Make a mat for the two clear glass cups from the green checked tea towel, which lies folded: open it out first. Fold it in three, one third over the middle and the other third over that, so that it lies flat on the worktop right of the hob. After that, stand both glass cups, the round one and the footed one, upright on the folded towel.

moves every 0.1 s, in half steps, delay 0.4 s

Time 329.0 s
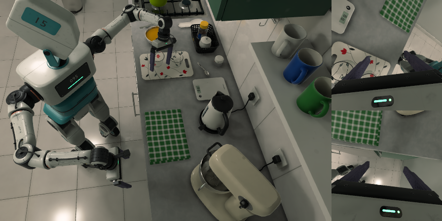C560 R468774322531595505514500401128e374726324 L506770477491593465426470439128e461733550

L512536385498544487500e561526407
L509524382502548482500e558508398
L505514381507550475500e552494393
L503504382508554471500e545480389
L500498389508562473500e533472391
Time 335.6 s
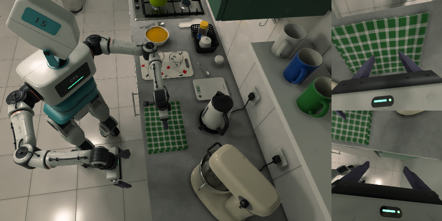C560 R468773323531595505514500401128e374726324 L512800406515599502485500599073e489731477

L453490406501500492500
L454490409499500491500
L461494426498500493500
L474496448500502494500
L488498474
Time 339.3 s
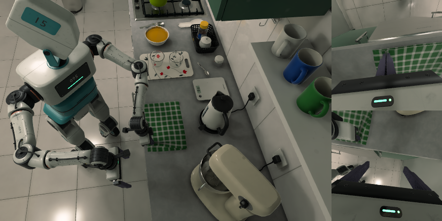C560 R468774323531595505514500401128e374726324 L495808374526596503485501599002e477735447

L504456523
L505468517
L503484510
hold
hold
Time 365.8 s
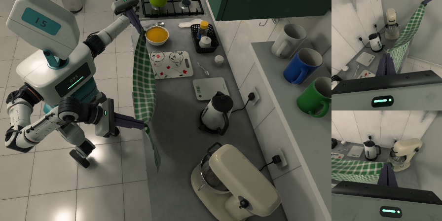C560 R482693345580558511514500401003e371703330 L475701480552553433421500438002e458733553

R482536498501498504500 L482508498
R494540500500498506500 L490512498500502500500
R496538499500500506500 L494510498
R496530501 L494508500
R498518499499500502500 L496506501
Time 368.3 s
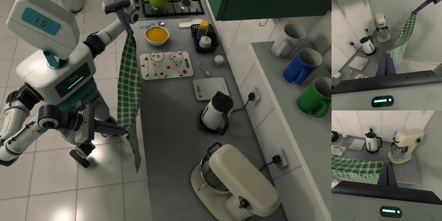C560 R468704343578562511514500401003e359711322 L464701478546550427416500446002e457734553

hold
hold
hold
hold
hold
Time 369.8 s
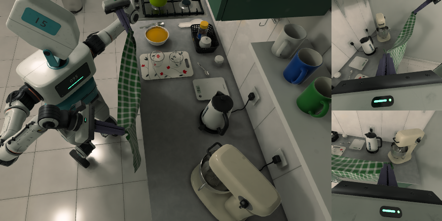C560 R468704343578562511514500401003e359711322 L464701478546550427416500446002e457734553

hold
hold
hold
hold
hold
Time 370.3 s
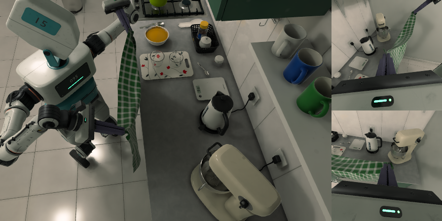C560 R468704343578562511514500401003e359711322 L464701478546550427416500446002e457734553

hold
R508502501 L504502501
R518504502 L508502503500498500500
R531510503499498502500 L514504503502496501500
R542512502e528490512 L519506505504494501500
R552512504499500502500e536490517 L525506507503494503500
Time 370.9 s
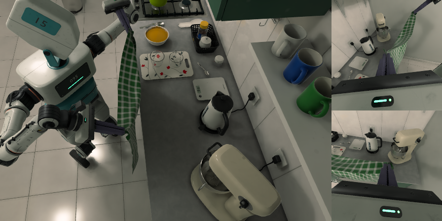C560 R468704343578561511514500401003e360711323 L464701478546550427416500446002e457734554

R555510507e542492519 L527506508503494503500
R559512509499500502500 L533508508504492501500
R559510507 L538510505504488501500
R561508507 L540512506503486503500
R563508508500502500500 L542512507503486503500
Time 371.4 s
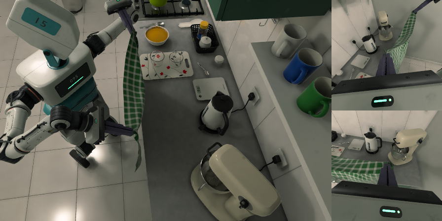C560 R478707344577563511515500401003e369709326 L469703479548553430418500443002e457734554

R565510509500506500500 L546516508505484504500
R565512509500508500500 L549522507507480505500
R563518508500512500500 L551528506506476506500
R563522508498516499500 L552532508506474506500
R560526509499516497500 L554536509506472506500
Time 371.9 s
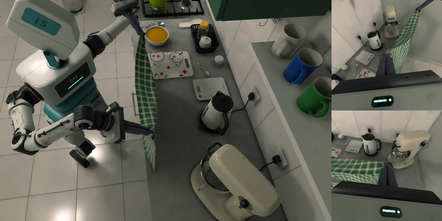C560 R494709346576564511514500401003e380708333 L479705481554556437424500435002e456735554

R556530510499514496500 L552540508504468506500
R553538506499514496500 L549542507502466505500
R549542505500514494500 L548546509503466503500
R549544507500512494500 L548548509501466503500
R546544508499510491500 L547548506500466500500
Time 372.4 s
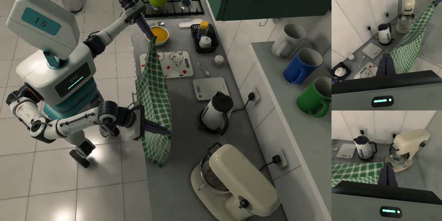C560 R513716349577564502502500400003e395708347 L495715483563564456443500418002e457735553

R542544507498508489500e513522505 L547548506501466498500
R540542506498506487500 L547550506501466498500
R538542505499506485500 L547550506501466496500
R538542505498506482500 L547550506500466494500
R537542505498504482500 L547550506500466494500
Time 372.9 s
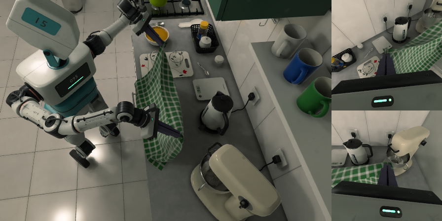C560 R526728350580560493491500400003e402714352 L508728485572566479473500404002e457735553

R536542507498504482500 L546550508500466494500
R536540507498504482500 L546550508500464494500
R537540505497504484500 L544548507499466496500
R533538502497506484500 L542546507499468496500e531488467
R530536505497506484500 L538542505502470494500e531488467
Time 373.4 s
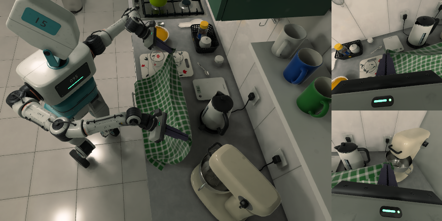C560 R537739352587547488486500401003e405723352 L522742487578563505506501400002e462733550

R522526504498504489500 L528532504501478496500e522488476
R516518502498502493500 L516520504499486497500e514498484
L506508502e504500495
R502502501 L502504501
hold
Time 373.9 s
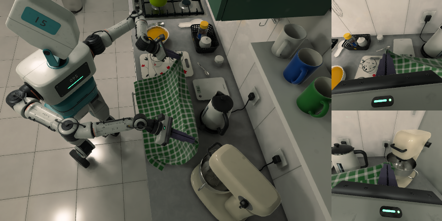C560 R546750353593533483482500402003e409732357 L533755488575559529536500407002e470730541

R500500500
hold
hold
hold
hold
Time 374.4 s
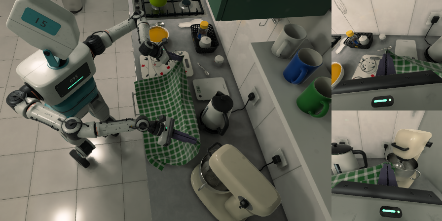C560 R547752354593531482481500402003e409733359 L535756489575559531539499408002e471730540

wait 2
R501506498501500498500 L502498501503496499500
R503514499 L508494503503494499500
R506524500499500496500 L514488503501490498500
R510532502498500493500 L518484504501486496500
R509538499498500493500 L519486505504484495500
R509540499498500493500 L518492504504484495500
R508542501498500493500 L514506503504484495500
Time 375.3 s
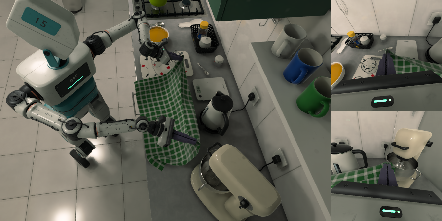C560 R548754353594530482481500402003e410735359 L536756489574558534542500409002e473729538

R506542500 L509524503504486495500
R503542499501502498500 L504542501503486497500
R502542501501500498500 L500554500501486496500e512498479
R501544498499500497500e503520514 L499558502501486496500e511498476
R501542498e503520516 L497556501503486497500e515502476
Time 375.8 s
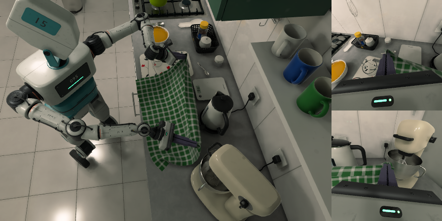C560 R550765353595524482482500402003e411744362 L540755490570554547555500417002e478728531

R496542501 L492556499503488497500e514500473
R490542498501502503500 L484552496504492495500e511496474
R483538494502502505500 L472548494505496493500e510492478
R478536496502500507500 L464546493505498493500e510484472
R472536494502500511500 L460546494506500496500e511482470
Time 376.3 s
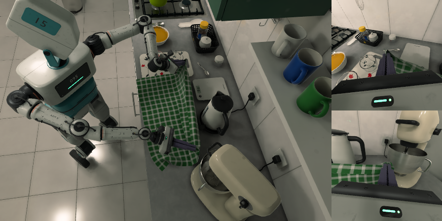C560 R550776353596523482481500402003e411751365 L540770490565550558566501425002e481728524

R470538495503500516500 L460542494506500496500e512480462
R470536495503498522500 L457538495506500496500e513482454
R468538495504496529500 L457534495504500495500e511484451
R464538493505496532500 L457534495504498495500e512486449
R462538495505496534500 L455534494504498495500e512492443
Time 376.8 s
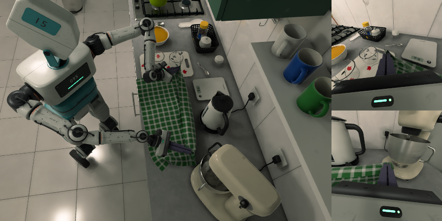C560 R545786352594528482481500402003e408754360 L533781489566544561568500427002e484726518

R463534495505496532500 L458532493503500497500e510496444
R467528497506494530500 L462528495503500497500e507498445
R475522499504496523500 L472522496e504502459
R485514501503498516500 L482514498502498501500e503504475
R493508502 L492508499e501502485
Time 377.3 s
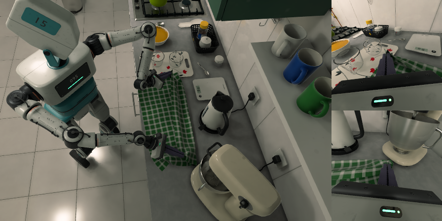C560 R536796351584552485483499401003e406746354 L521791488568537564568500427002e487722504

R497504501501500503500
hold
L500498500
hold
hold
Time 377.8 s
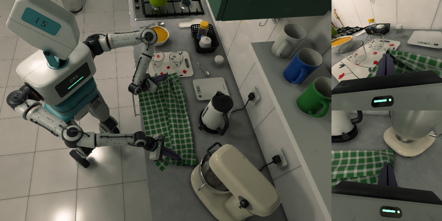C560 R530801350574567490487500401003e406744354 L514797487568534565569500427002e488722494

L494502498
R498502499500498500519 L488502498497500501519
R498502499499498502500 L482502498
R498504499501500503533 L478502496497500503533e499494491
R499502502501500503500 L482502496
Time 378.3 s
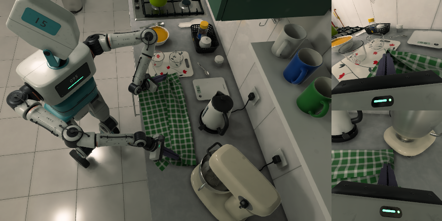C560 R530801350574567490486500401003e406744354 L514796487568534565569501427002e488722494

R498502499 L488502498497500501500
L494502500
hold
hold
hold
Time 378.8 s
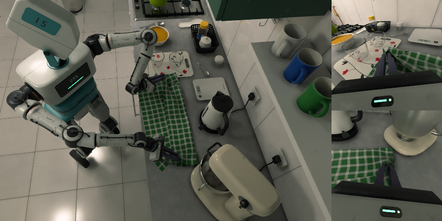C560 R530802350573568491487500401035e407744354 L509797486568537564568500427030e488722493

R498494499499500502500 L498494499497502503500
R494486500501498504500 L494488500495506509500
R490474498501498504500 L487480500488510515500
R487468495500498506500 L485470499484512520500
R485460495501496509500 L484466496483514524500
R482460496501496509500 L480466497482514525500
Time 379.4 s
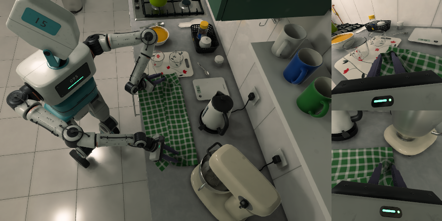C560 R530801350572569491487500401036e406743354 L508796486568540562568500426035e488720496

R479468492501496509500 L474474497481514529500e459506608
R474478489501494509503 L466486494480516533503e457538608
R468490484500490506500 L458500491480518537500e456554597
R460500481500488506500 L450512490482518544500e457560582
R457508478500486506500 L443518492481518546500
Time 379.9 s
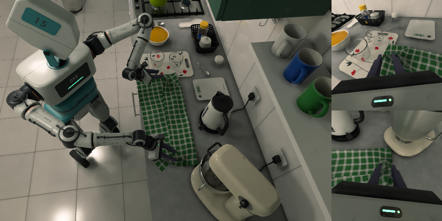C560 R525792349567574493490500400036e405737350 L504788485564562545557501418035e479714523

R457510478501486504500 L439520493481520546500
R454512479502486505500 L436518489481520546500
R456510480502486507500 L436516489480518548500
R459510479500488506500 L440514491481518546500
R462510482501488504500e471500475 L444512495483516541500
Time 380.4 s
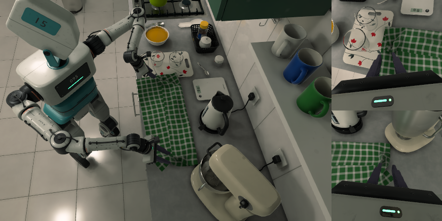C560 R517790344563577499500499400039e399736342 L492789483542588524543504410038e469727542

R471508485501490503500 L459508496487512531500
R482504491499494502500 L474506497492508521500
R491504497 L487504500497504509500
hold
hold
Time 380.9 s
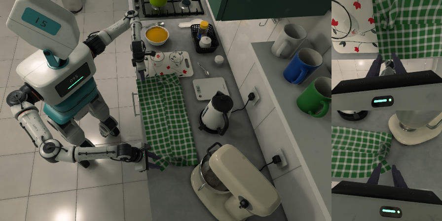C560 R504793338559580508513500401039e388738333 L474793480500600501524501403038e458740553

hold
R510504502501496496483 L524502504
R518510502503490492468 L550504510501502498497
R529518502504484489500 L577508515502502494500
R535520502504482484461 L596510522503500492500
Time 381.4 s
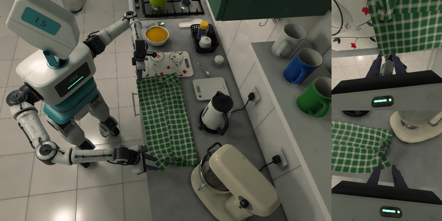C560 R502794338559581508515500401039e388738332 L471794480494600498521499402038e457741553

R533524503504484484500 L602512524503500491500
R525524503503486486500 L596514522503502491500
R515524501 L580516519503502491500
R506526500 L564520517501500492500
R500524500 L543526511500500494500
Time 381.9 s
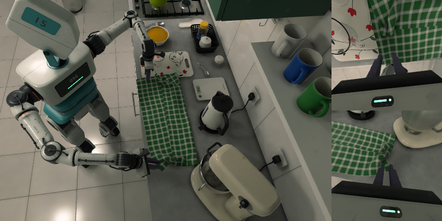C560 R509798338564574518527501404000e391746336 L490796484497600499520500402035e460738551

R500522500500500500500 L521528506
R501518498 L508530501
R500518500 L502528501501500498493
R496512499500502500500 L500520500
R491506495499508502500 L500512500500500500482
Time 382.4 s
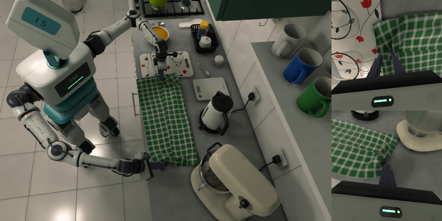C560 R511805339567571522531500405000e393751339 L507801488502600501519500402035e462736549

R481506487499518504500 L499504502
R471506481500524506500e466478464 L499502504500500500490
R465506479499528508500e465470466 L499500504501500498491
R463506478499530508500 L499500504500500500493
R463506478499530508500 L499502504500498500494
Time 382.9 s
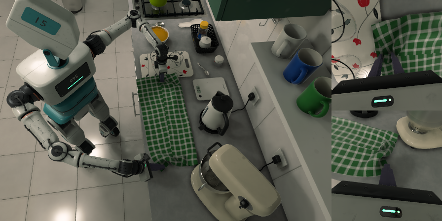C560 R510807338567571519527500404000e390752336 L508807488503600501519501402017e462736549

R467506480499528508500 L500502506500498500494
R477506487500520506500 L500502506500500500494
R486506493500510506500 L499502504502500501494
R491502495 L499502502502500501500
R497496497 L497502503
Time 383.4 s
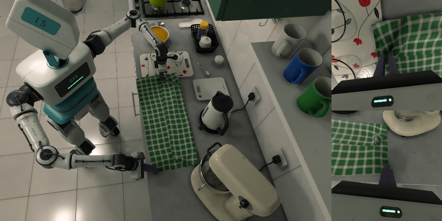C560 R502807332566575501501500400000e383744329 L507807489503600501520500402011e461737550

R498484499 L491500507
R500470500500500500523 L488500510500500500510
R499462504500496500500 L488500510500500500506
R495462507499488502540 L491498507500500500509
R491466512501478504500 L496498505
